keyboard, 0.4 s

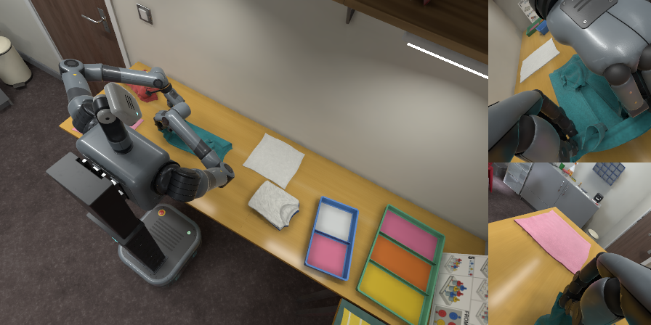R -289 1197 874, -6 100 3, -90 -6 43, 0, tips 15 51 118, 24 53 123, 6 59 125, -13 52 121. L -239 1198 987, -7 100 4, -90 -8 42, 0, tips 18 -45 120, 25 -59 125, 6 -58 125, -13 -52 121. Base. Camera 2115, 10 86 50, 99 -11 0

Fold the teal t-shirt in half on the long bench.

R> d35 r26 s17 i2 j3 L> d38 r26 s16 i2 j3
